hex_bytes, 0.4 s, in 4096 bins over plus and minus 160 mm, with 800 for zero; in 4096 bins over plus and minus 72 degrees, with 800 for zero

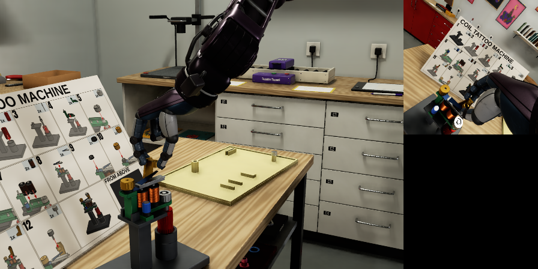R -75 218 642, -12 99 -5, -87 -8 49, 16, tips 12 25 104, 20 52 104, 5 55 105, -9 36 47, -19 35 43. Base. Camera 402, 0 27 96, 100 0 0

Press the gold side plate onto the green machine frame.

800800800800800800A837FE76681280F8648008008858128007F280F800800800800800800
